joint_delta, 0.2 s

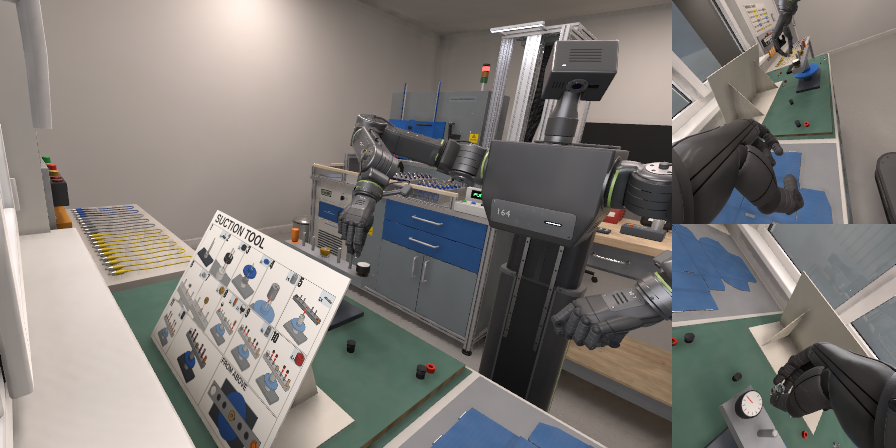R joints 115 57 -121 116 71 -50 46, 520 -202 1017, -2 -4 -100, 94 35 -4, 7, tips 13 31 104, 20 51 105, 5 50 105, -8 34 53, -18 33 48. L joints 67 71 -72 113 107 -57 -17, 440 211 982, -21 -16 -96, -57 82 -1, 17, tips 14 -19 90, 14 -60 92, 5 -37 62, -8 -34 55, -18 -33 50. Torso joints 739. Base. Camera 1056 289 1273, -66 -70 -27, -74 67 8

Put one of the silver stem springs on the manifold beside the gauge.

R529603485532556529344493t500503499i500499500m500499500r500500501l500500500 L500499500499500499500501t499500500m500500500r500500500l500500500
